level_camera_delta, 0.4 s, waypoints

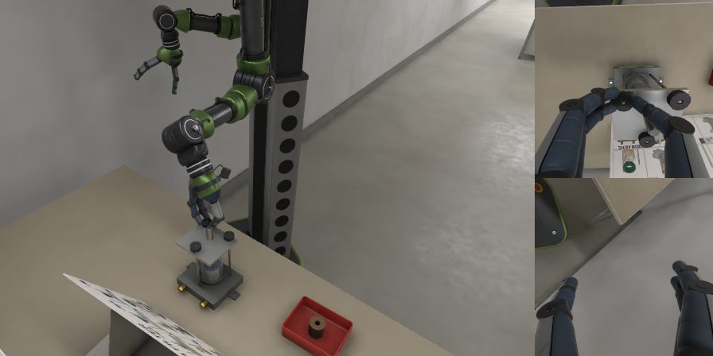R -390 610 1398, -48 85 -20, -79 -52 -33, 126, tips 0 -75 146, 12 74 147, -12 74 147. L -130 702 756, 0 100 0, 72 0 -69, 17, tips 0 19 144, 12 -14 146, -12 -16 146. Base. Camera 882, 2 59 80, 100 -4 0

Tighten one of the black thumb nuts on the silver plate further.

R500500500500500500500i500500500m500500500 L500498500499507500508t500505500i500495500m500496500 B500500500
